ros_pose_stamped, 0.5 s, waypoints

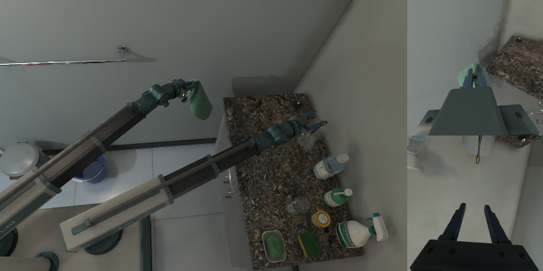R 403 -1048 1173, 36 -91 -20, 93 37 0, 45. L 661 -555 1103, 56 -67 -49, -77 -64 0, 9. Camera -75 -443 2075, 43 -12 -90, -12 -99 7
right_pose: {position: {x: 0.4029, y: -1.0475, z: 1.1734}, orientation: {x: 0.435, y: 0.639, z: -0.357, w: 0.524}}
right_gripper: {position: 0.0445}
left_pose: {position: {x: 0.6614, y: -0.5555, z: 1.1033}, orientation: {x: 0.782, y: -0.367, z: 0.457, w: 0.212}}
left_gripper: {position: 0.0086}

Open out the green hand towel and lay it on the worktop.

right_pose: {position: {x: 0.4028, y: -1.0479, z: 1.2273}, orientation: {x: 0.437, y: 0.644, z: -0.354, w: 0.518}}
left_pose: {position: {x: 0.6612, y: -0.5551, z: 1.1585}, orientation: {x: 0.786, y: -0.368, z: 0.452, w: 0.209}}
left_gripper: {position: 0.0042}
